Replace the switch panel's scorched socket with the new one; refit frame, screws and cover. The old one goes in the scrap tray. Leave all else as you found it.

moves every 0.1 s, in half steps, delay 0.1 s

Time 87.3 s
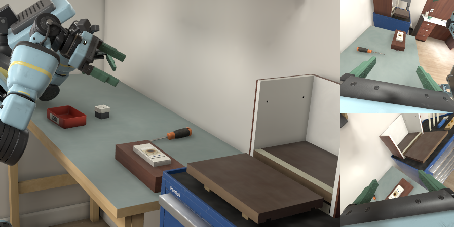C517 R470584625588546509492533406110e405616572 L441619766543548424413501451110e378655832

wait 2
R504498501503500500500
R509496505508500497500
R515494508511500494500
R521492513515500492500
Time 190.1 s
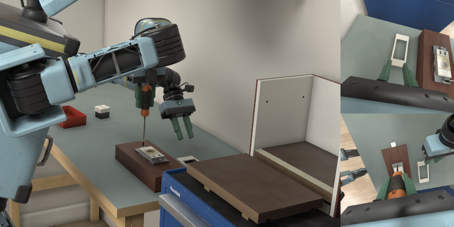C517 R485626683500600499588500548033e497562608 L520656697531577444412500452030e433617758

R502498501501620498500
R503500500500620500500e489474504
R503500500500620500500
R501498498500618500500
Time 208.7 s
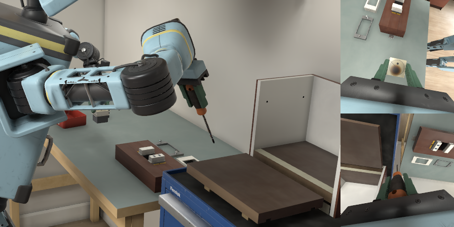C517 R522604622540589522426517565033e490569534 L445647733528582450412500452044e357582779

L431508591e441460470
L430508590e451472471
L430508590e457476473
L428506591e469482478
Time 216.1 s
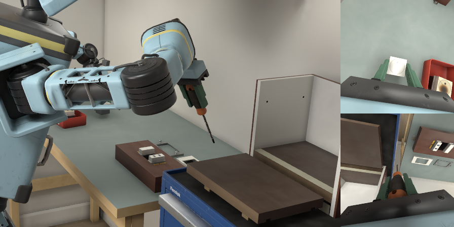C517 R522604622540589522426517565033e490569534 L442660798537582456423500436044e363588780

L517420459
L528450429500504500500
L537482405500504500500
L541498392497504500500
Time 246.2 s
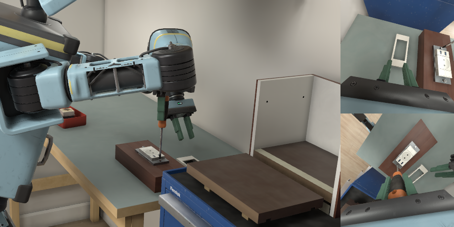C517 R498626658501600500497500600033e503570580 L521656696530577444412500452030e433615758

R500500500500388500500
R500504500500398500500
R501514498499418502500
R501512498500474500500e500504500
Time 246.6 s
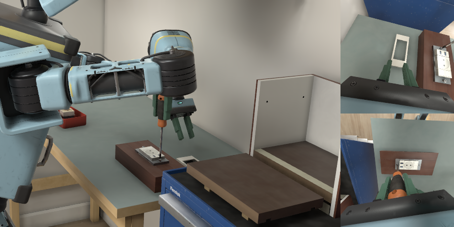C517 R498626657500600501425500566033e504573580 L521656696531577444412500452030e433616758

R498508499500536500500e497490503
R499506502500582500500
R499506502499604502500
R499506502499614502500
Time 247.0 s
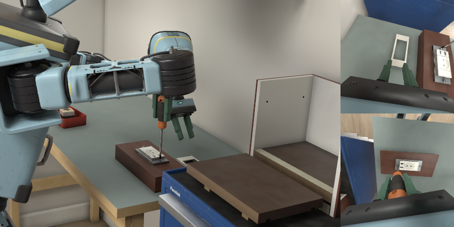C517 R498627657501600501435500576033e504572580 L521656696531577444412500452030e433615758

R499506502500616500500
R499506502500618500500e499490502
R499506502500620500500
R499506502500622500500e497486503
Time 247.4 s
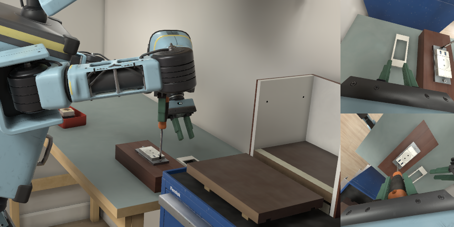C517 R498627658501600500513500599033e503570581 L521656696531577444412500453030e433616758

R500506503500622500500
R502506501499622502500
R502506501500624500500e497486500
R500506500500624500500
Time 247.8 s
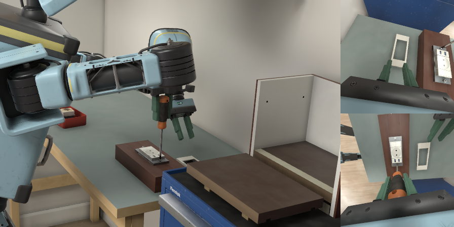C517 R499627658501600499579500561033e503567582 L521656696531577444412500452030e433616758

R502506501500622500500e496484502
R502506501500622500500
R501506498500622500500
R501506498500622500500e496484499
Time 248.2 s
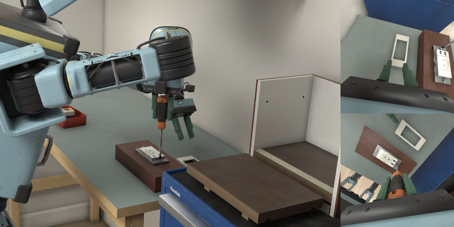C517 R499627658500600499594499465033e502564582 L521656696531577444412500452030e433615758

R501508498500622500500
R501508498500624500500
R501508498500622500500e493478499
R501508498500622500500e491474498
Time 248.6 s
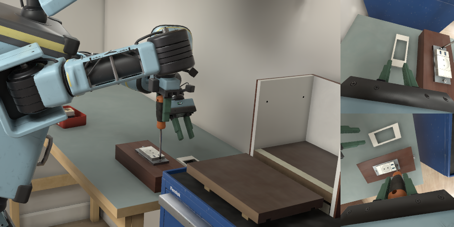C517 R499627658499600499531499405033e501560582 L521656696531577444412500452030e433616758

R500508497500622500500e492476501
R500506497500612500500
R498506499500594500500
R498506499498564499500
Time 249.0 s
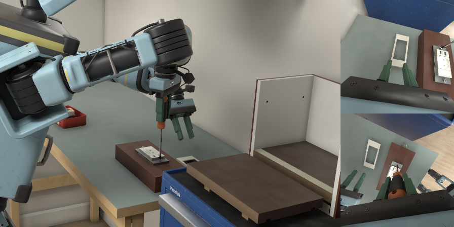C517 R499627657499600500448500415033e499555582 L521656696531577444412500452030e433615758

R500506500498530499500
hold
R501506498500502500500
hold
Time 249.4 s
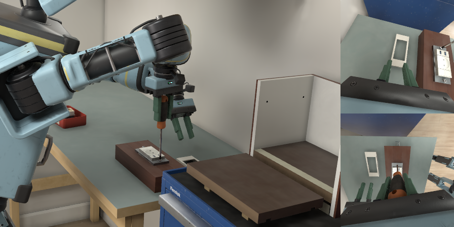C517 R499627657499600500426500432033e498553582 L521656696531577444412500452030e433615758

R500506500
R500506500500496500500
R500500500500470500500
R502494501500438500500
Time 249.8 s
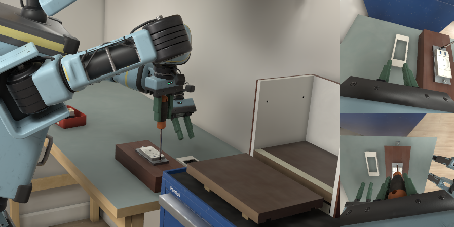C517 R499627657499600501427500431033e498553582 L521656696531577444412500452030e433615758

R500492503500408500500
R500494503500390500500
R499500502500382500500e507520501
R500500503500380500500
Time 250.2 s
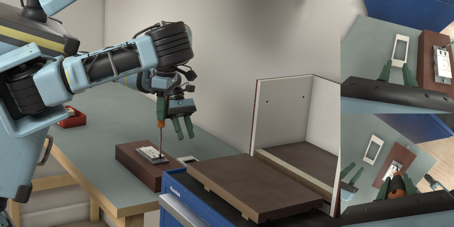C517 R499626658499600500482500402033e500557582 L521656696531577444412500452030e433615758

R499500502500382500500
R499500502500380500500
R500500500500380500500e504514501
R497500500500382500500
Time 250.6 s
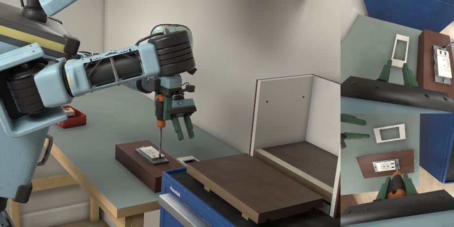C517 R499626658500600499566500424033e501562582 L521656696531577444412500452030e433615758

R497500500500382500500
R497500500500380500500
R498502499500380500500e503514500
R498500499500380500500
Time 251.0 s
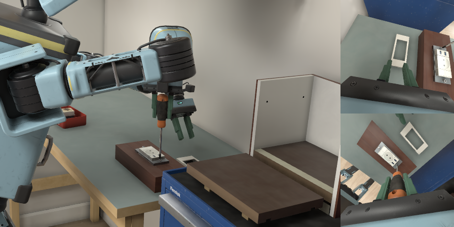C517 R499626658500600499600500503033e503566582 L521656696531577444412500452030e433616758

R498500499499380502500
R498502499499380502500
R500500500500380500500e503510497
R498500499500380500500
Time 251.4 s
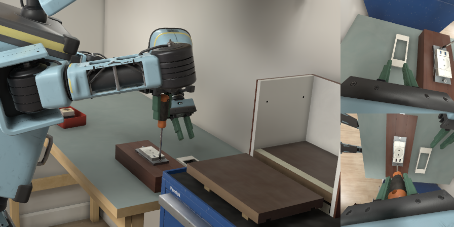C517 R498626658501600499559500580033e503569581 L521656696530577444412500452030e433615758

R500500497500384500500
R500500497500386500500
R501500498500386500500e501510496
R501500498500386500500
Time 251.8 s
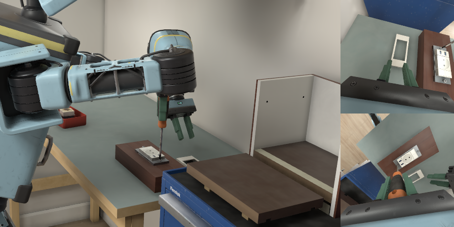C517 R498626658501600500476500597033e504572580 L521656696531577444412500452030e433615758

R501504498500398500500
R501514498499418502500
R501510498500474500500
R500508500500536500500
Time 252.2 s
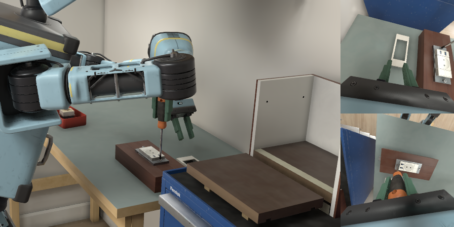C517 R499627657500600501417500555033e504575580 L521656696530577444412500452030e433615758

R499508502498580499500e499490504
R499508502497604500500e499486507
R499508502499616502500e499488504
R499508502500616500500e499492502
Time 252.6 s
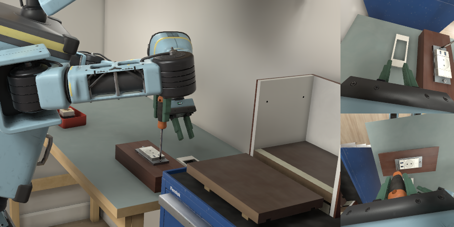C517 R498627658501600500451500587033e504573580 L521656696531577444412500453030e433615758

R499508502500618500500e499492502
R499508502500620500500e499490504
R500508503500622500500e499490504
R502508501500624500500e497490503
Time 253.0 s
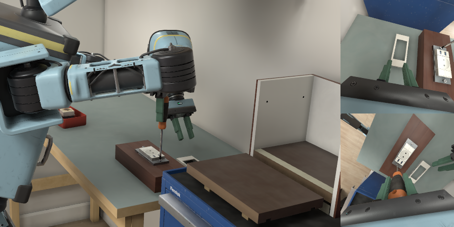C517 R498627658501600500535500594033e504570581 L521656696530577444412500453030e433616758

R502508501502622501500e497490503
R502508501502622501500e497490503
R502508501500622500500e497488503
R502508501500622500500
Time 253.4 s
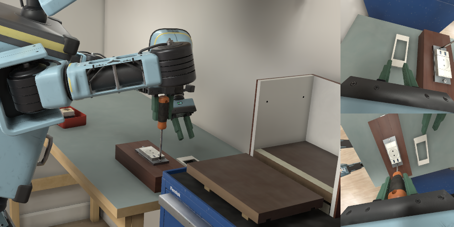C517 R499627658500600499595500531033e503567582 L521656696530577444412500452030e433616758

R502508501500622500500
R501508498500622500500
R501508498500622500500e496482499
R501508498500622500500
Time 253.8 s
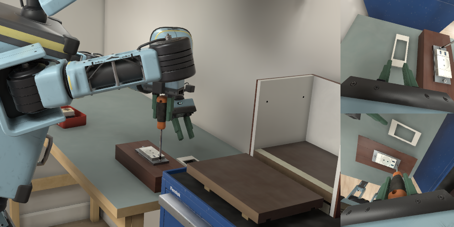C517 R499627658500600499584499445033e502565582 L521656696531577444412500452030e433615758

R501508498500624500500
R501508498500624500500
R500508497500622500500
R500508497500622500500e493478499
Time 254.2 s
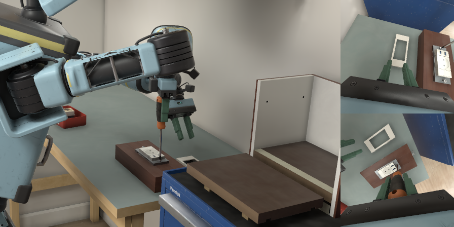C517 R499627658499600499509500400033e501561582 L521656696531577444412500452030e433616758

R500508497500612500500
R498508499500594500500
R500508500498562499500
R500508500500528500500
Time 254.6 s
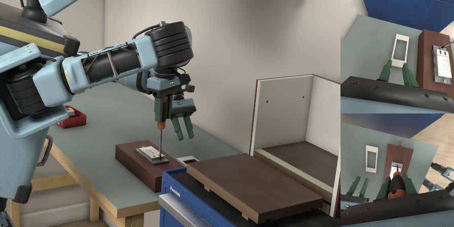C517 R499627657499600501435500424033e500556582 L521656696531577444412500452030e433616758

R501508498500510500500
hold
hold
R500504500500480500500
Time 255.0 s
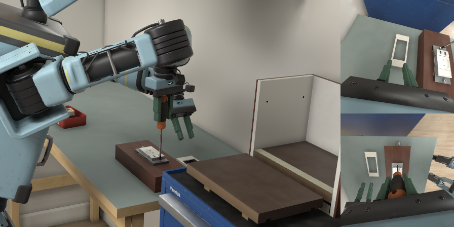C517 R499627657499600500426500433033e499556582 L521656696531577444412500452030e433616758

R502496501500450500500
R500494503500420500500
R500494503500396500500
R499498502500384500500e505516497
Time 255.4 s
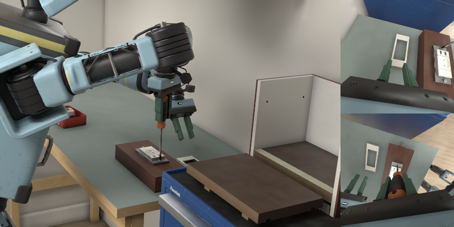C517 R499627658499600500454500411033e500558582 L521656696531577444412500452030e433616758

R499500502500382500500
R500500503500382500500
R500502503500380500500
R499500502500380500500e504516501
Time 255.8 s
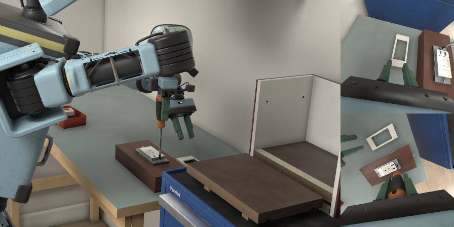C517 R499626658499600499538500408033e501562582 L521656696531577444412500452030e433615758

R498500499500380500500
R497500500500380500500
R497500500500380500500
R497500500500380500500e503512500
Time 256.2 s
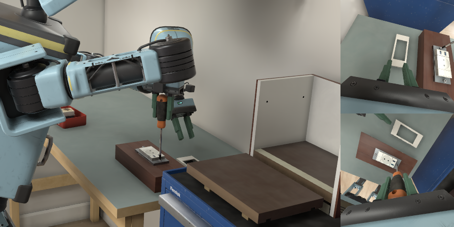C517 R499626658500600499596500473033e503566582 L521656696531577444412500452030e433615758

R498502499499380502500
R498500499500380500500
R498500499500382500500e503510497
R498500499500382500500
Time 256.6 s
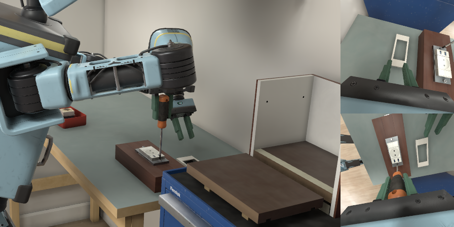C517 R499627658501600500581500558033e503569581 L521656696531577444412500452030e433616758

R500498497499380502500
R500500497500382500500
R501500498500384500500e501508496
R500500497500386500500
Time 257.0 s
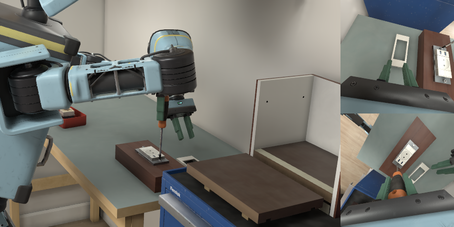C517 R498626658501600500506500600033e504572581 L521656696531577444412500452030e433616758

R501498498500386500500
R501506498500392500500
R501512498500408500500
R500512500500448500500
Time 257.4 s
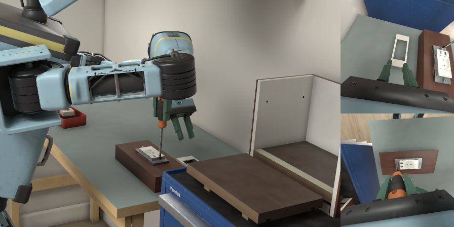C517 R498627657500600501430500571033e504575580 L521656696531577444412500452030e433616758

R500508500498512499500e499496502
R499508502497566500500e499490502
R499508502499598502500e499490504
R499508502500610500500
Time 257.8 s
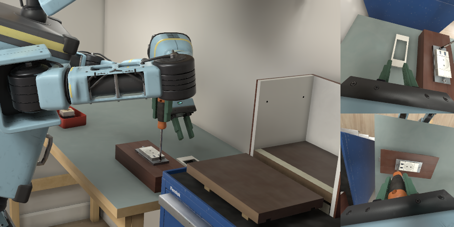C517 R498627657501600501429500571033e504574580 L521656696531577444412500452030e433615758

R499508502500616500500
R499508502500618500500
R499508502500620500500
R502508501500620500500e499488502
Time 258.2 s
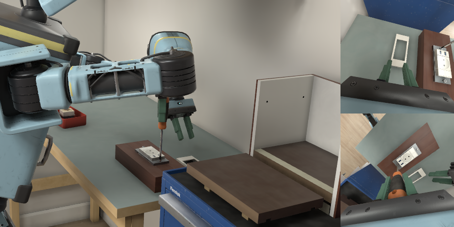C517 R498627658501600500505500600033e504573581 L521656696531577444412500452030e433616758

R502508501502622501500e497486503
R502508501502624501500e497488503
R502508501500622500500
R502508501500622500500
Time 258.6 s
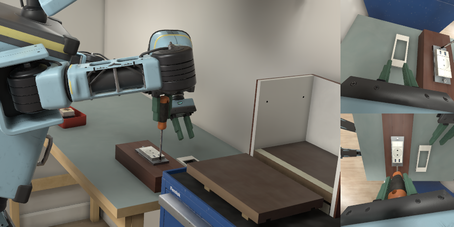C517 R499627658501600500574500567033e503570581 L521656696531577444412500452030e433615758

R502508501500622500500
R502510501500622500500
R503510500500622500500e497486500
R503510500500624500500e496482499
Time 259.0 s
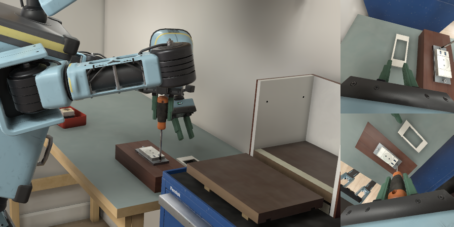C517 R499627658500600499597500474033e503568582 L521656696531577444412500452030e433616758

R501510498500624500500e497486497
R501510498500622500500e497486497
R501510498500622500500
R501510498500622500500
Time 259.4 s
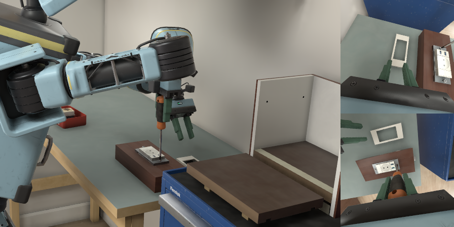C517 R499627658499600499539500408033e502564582 L521657696530577444412500453030e433616758

R501510498500622500500
R500510497501618498500
R498510499501602498500
R500510500500576500500e495484503
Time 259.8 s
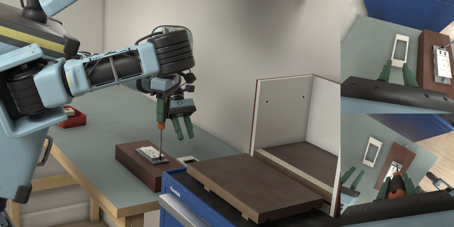C517 R499627657499600500454500411033e501560581 L521656696531577444412500452030e433616758

R500510500500542500500
hold
R500510500500504500500
hold
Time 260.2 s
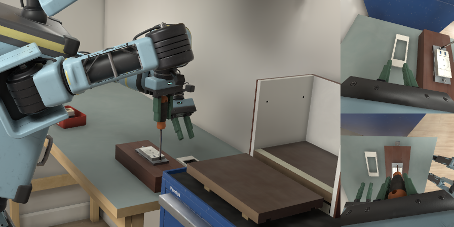C517 R499628657500600500427500432033e500558581 L521656696531577444412500452030e433616758

R503508500500492500500
R502500501500464500500
R502496501500432500500
R502494501500404500500
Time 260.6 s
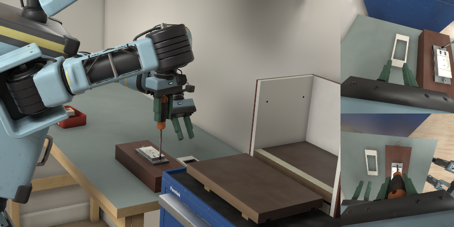C517 R499627657499600500435500424033e500558581 L521656696531577444412500452030e433616758

R502496501500388500500
R499500502500382500500
R499500502500380500500e504516501
R500500503500380500500
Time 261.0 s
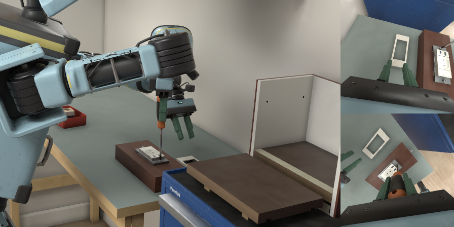C517 R499627658500600499508499400033e502563581 L521656696531577444412500452030e433616758

R499500502500380500500
R496500502500380500500
R499500502500382500500e503512500
R497502500499382502500
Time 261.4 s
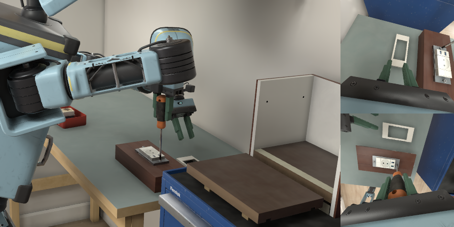C517 R499627658500600499577499436033e503566582 L521656696531577444412500452030e433616758

R497500500499380502500
R498500499500380500500
R498500499500380500500e503510497
R498500499500380500500
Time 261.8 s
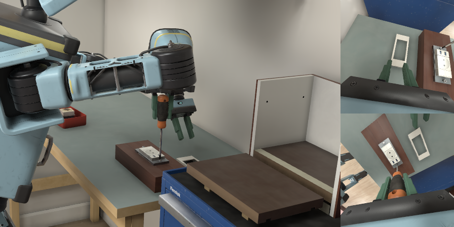C517 R499627658501600499595500530033e503570582 L521656696531577444412500452030e433615758

R498500499500380500500
R500500497499380502500e501510496
R500500497499382502500
R500500497500384500500
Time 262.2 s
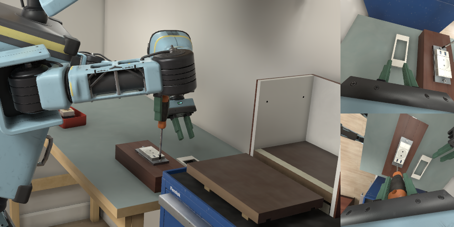C517 R498627658501600500546500589033e504572581 L521656696531577444412500452030e433616758

R500502497500386500500
R501500498500386500500e501506498
R501500498500388500500
R501506498500402500500
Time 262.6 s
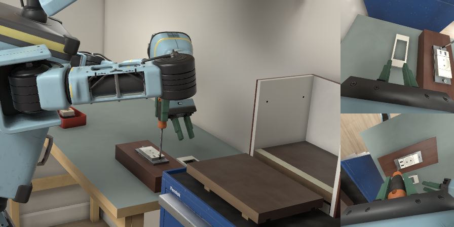C517 R498627657501600500452500588033e504574580 L521656696531577444412500453030e433616758

R501512498500426500500
R500512500500486500500
R500508500497546500500
R499508502497588500500e499492504
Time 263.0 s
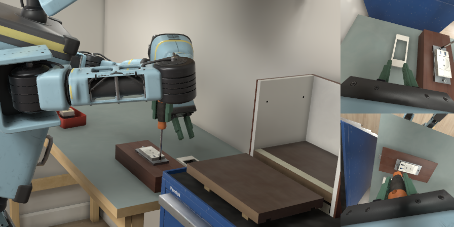C517 R498627657500600501417500556033e504576580 L521656696531577444412500452030e433615758

R500508500499608502500e499490502
R500510500500614500500e499492502
R499510502500616500500e499492504
R499510502500618500500
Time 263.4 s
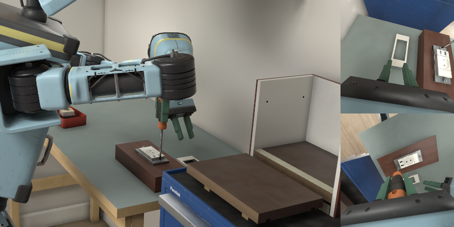C517 R499628658501600500465500594033e504574580 L521656696531577444412500452030e433615758

R500508503499620502500
R502508501499622502500
R500510500500624500500
R500510500500622500500e499490502
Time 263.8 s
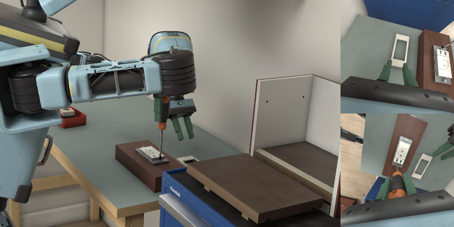C517 R499628658501600499549500587033e504572581 L521656696530577444412500453030e433616758

R502510501500622500500e499488502
R502510501500622500500e499490502
R502510501500622500500e498492499
R503510500500622500500e497490500
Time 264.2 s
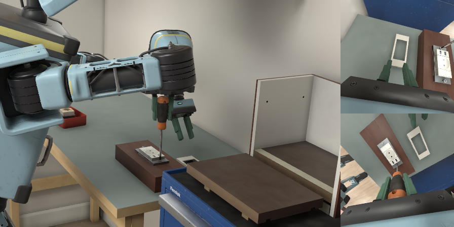C517 R499628658500600499600500505033e503570582 L521656696530577444412500453030e433616758

R503510500500624500500e497490500
R503510500500622500500e498490499
R503510500500622500500e497486500
R501510498500622500500
